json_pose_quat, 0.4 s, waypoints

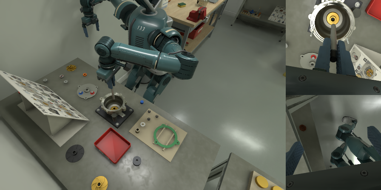R 267 -375 180, 0 0 -100, -91 -42 0, 110. L 420 257 249, -1 0 -100, 87 49 -1, 11. Base. Camera 598 726 777, -40 -49 -77, -82 57 6
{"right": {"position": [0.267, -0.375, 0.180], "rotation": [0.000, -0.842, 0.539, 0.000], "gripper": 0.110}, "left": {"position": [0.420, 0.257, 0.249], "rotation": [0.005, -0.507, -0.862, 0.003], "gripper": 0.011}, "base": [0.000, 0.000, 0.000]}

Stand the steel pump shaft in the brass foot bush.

{"right": {"position": [0.267, -0.375, 0.181]}, "left": {"position": [0.422, 0.250, 0.171], "rotation": [0.001, -0.518, -0.855, 0.005], "gripper": 0.000}}
